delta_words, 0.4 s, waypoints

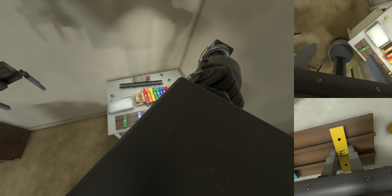R 259 793 398, 0 100 0, 97 0 24, 24. L -473 316 209, 0 100 0, 66 0 75, 110. Base. Head -49 57. Camera 819, 0 84 54, 100 0 0

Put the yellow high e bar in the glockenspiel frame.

R up 56 away 7 tipaway 0 close 24 L right 0 B500500500 E501500
